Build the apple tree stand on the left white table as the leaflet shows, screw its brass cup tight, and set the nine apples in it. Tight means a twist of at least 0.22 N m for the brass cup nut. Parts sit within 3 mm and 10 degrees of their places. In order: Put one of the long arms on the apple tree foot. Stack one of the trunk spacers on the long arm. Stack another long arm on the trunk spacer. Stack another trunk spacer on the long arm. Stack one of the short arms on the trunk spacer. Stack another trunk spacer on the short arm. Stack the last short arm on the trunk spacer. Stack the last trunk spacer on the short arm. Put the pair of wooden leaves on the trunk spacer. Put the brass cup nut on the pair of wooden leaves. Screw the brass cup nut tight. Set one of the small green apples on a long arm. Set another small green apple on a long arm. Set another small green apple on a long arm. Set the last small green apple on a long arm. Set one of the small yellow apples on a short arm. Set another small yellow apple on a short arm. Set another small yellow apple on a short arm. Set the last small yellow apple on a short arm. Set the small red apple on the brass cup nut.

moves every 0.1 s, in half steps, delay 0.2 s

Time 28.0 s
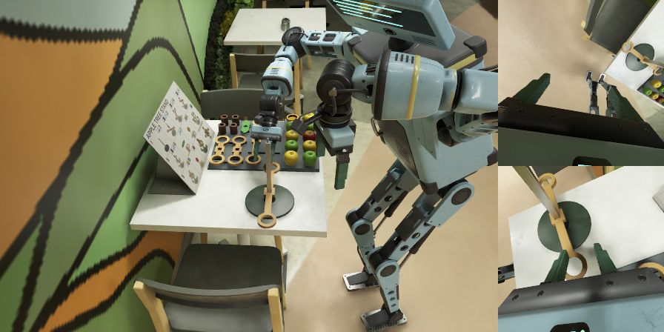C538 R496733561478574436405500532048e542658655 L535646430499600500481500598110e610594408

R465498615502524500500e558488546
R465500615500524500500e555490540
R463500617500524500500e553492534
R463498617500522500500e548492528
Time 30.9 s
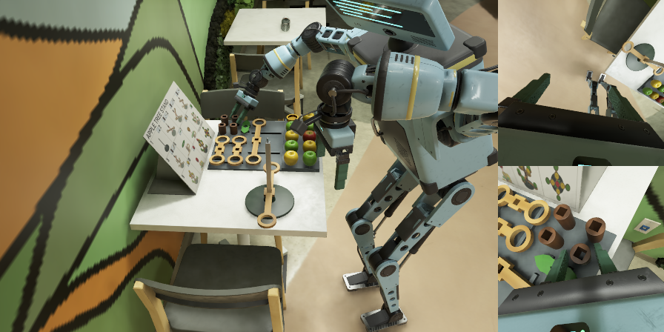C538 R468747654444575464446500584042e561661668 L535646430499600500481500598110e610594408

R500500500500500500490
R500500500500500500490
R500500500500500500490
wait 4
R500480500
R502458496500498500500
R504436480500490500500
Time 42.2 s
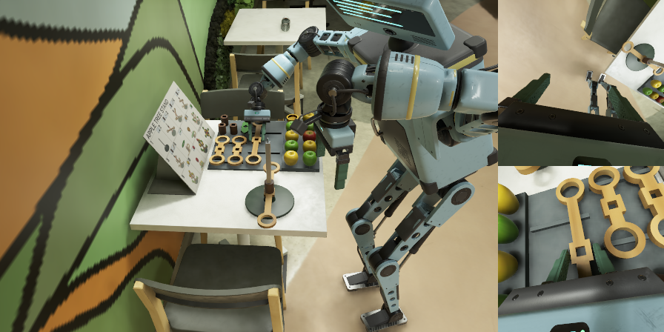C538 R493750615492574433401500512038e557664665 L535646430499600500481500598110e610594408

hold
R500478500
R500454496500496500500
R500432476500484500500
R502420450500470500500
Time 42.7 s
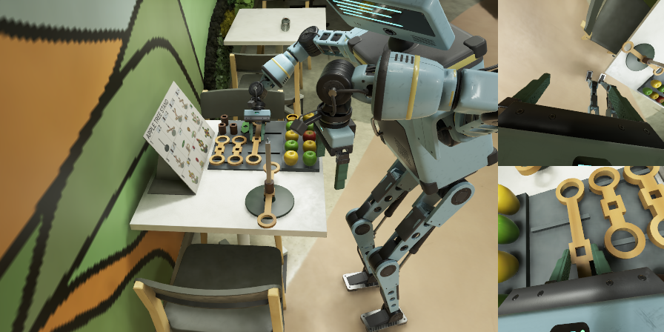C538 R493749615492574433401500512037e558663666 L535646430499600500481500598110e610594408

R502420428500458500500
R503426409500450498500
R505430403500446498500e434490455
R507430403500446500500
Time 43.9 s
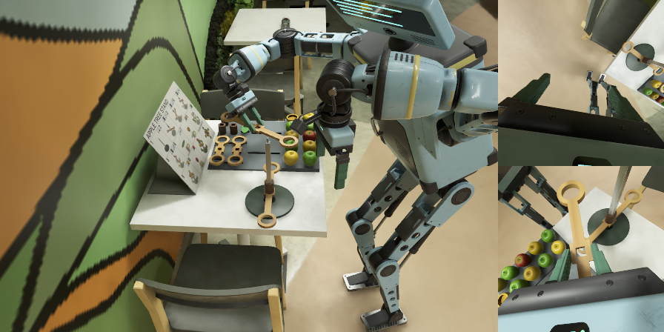C538 R495699561555575462443500418037e522651628 L535646430499600499481500598110e610594409

R501438414500452498500e474470368
R504448421500458498500
R507468439500472500500
R511490459500484500500
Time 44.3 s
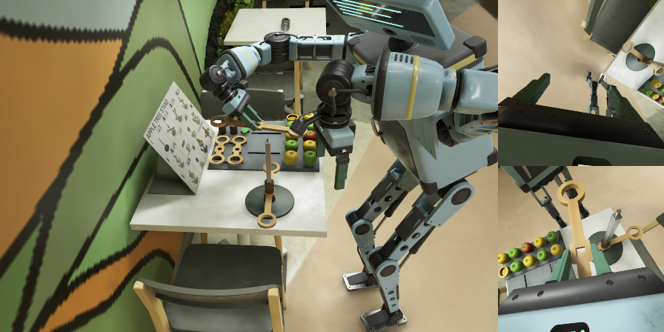C538 R496684541566574485478500403037e516644599 L535646430499600499481500598110e610594409

R507498481
R502500494
hold
hold
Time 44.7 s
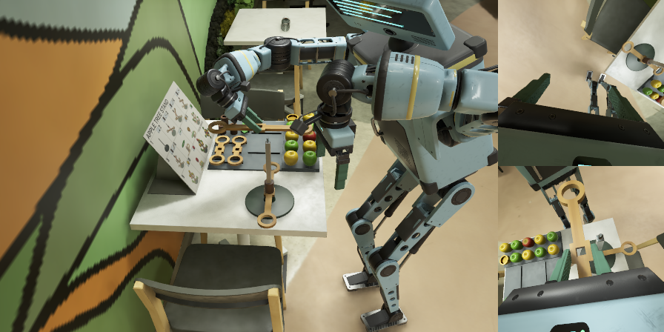C538 R497682534567574493489500401037e516644591 L535646430499600500481500598110e610594409

hold
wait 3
R511500483
R521500462
R528504448500498500500
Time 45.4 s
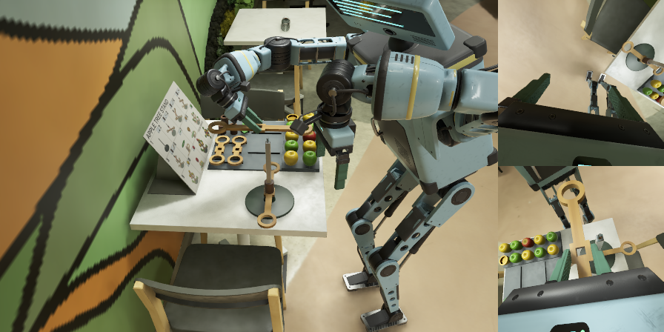C538 R497682533567574492488500401037e516644591 L535646430499600500481500598110e610594408

R528510448
R517522467
R505530490
R500530500
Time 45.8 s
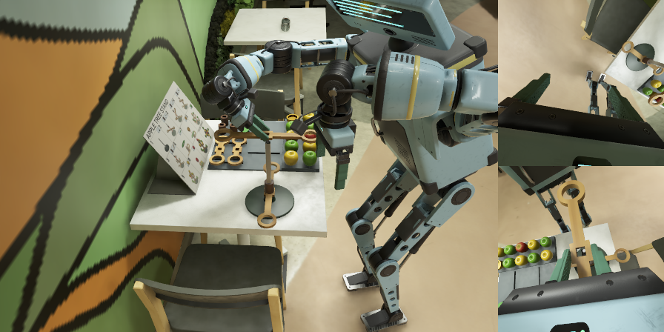C538 R503683523567574493489500401037e516645586 L535646429499600500481500598110e610594408

R500522502
R500512500
hold
hold
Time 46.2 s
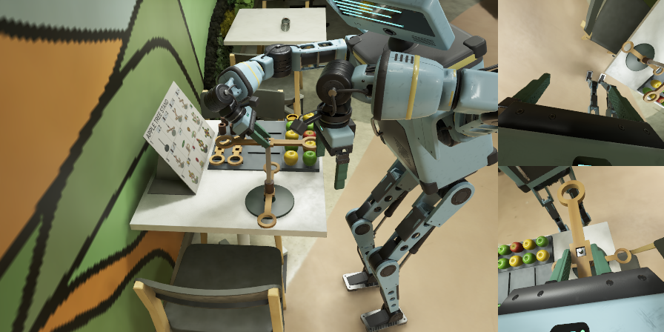C538 R503689522567574493489500401037e516648585 L535646430499600500481500598110e610594408

hold
R500516500
R500536500
R502556500
R500572500e504528498
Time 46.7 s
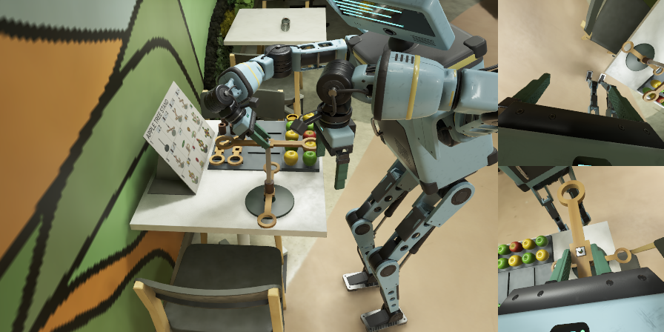C538 R503692522567574493489500401037e516650585 L535646430499600500481500598110e610594408

R500580500
R500582500
R500584500
R500582500
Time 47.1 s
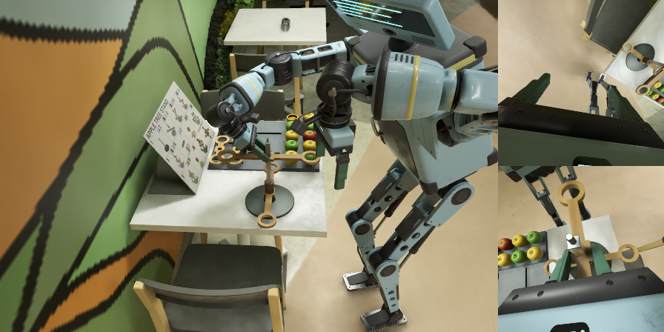C538 R503706522567574493489500401037e517656583 L535646430499600500481500598110e610594408

R502570500
R502556500
R502538500
R502524500
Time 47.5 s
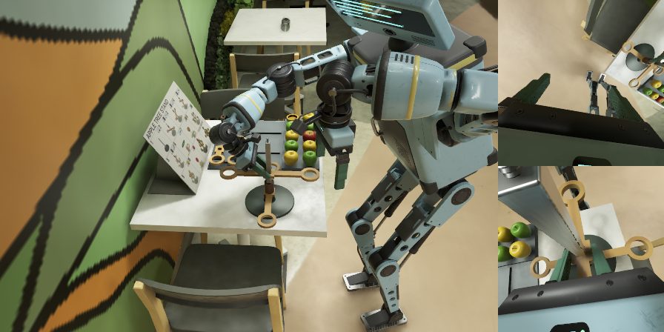C538 R503725523567574493489500401037e519666579 L535646430499600500481500598110e610594408

hold
R502502500
hold
hold
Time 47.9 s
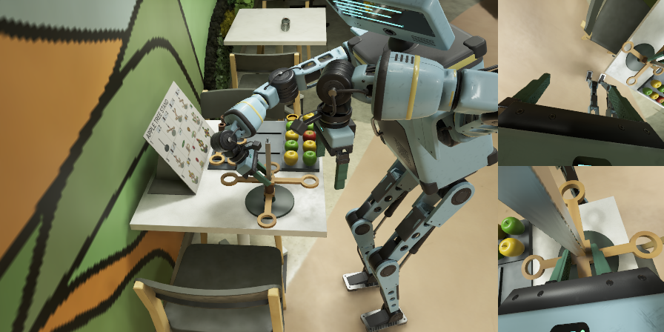C538 R503729523567574493489500401037e520668578 L535646430499600500481500598110e610594408

R502502500500500500517
hold
R500500500
hold
hold
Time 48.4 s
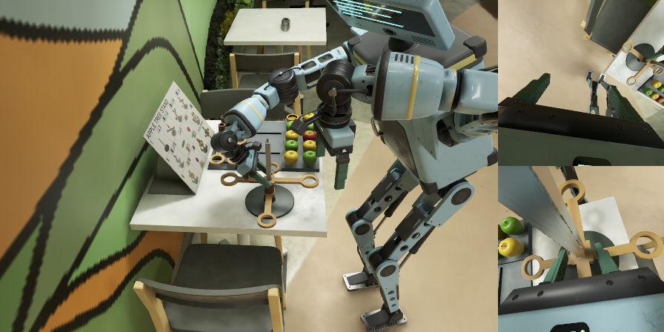C538 R503730522567574493489500401054e520668578 L535646430499600500481500598110e610594408

hold
R484486501
R466472507500502500494
R454460524500518500500
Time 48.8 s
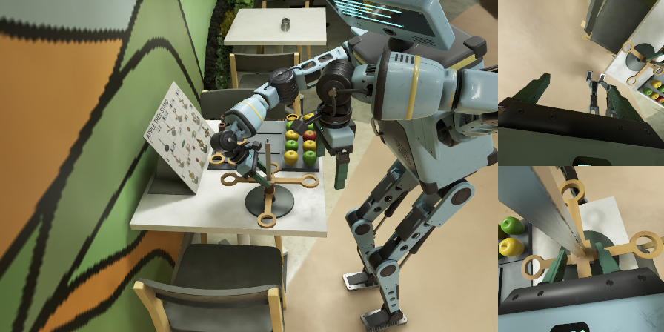C538 R502728523567574493489500401054e520668576 L535646430499600500481500598110e610594408

R448456548500536500500
R452468576500548500500
R463486593500556500500
R468500603500560500500e508494660
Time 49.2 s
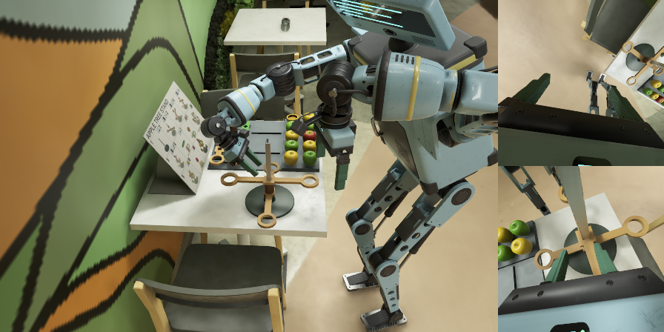C538 R491720533563574477466500406048e517664590 L535646429499600500481500598110e610594408

R470504607498560498500e523494649
R470508609498558498500
R468512609500556500500
R466514609500556500500
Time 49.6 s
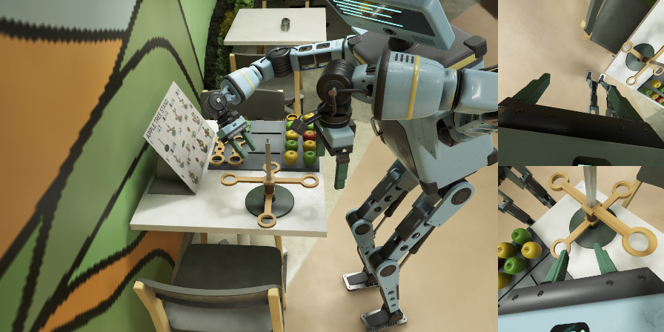C538 R485721556547574451428500431048e522663623 L535646430499600500481500598110e610594408

R466516609500554500500
R466516609500554500500
R466518611502554500500e552492570
R465518613502554500500e549490560
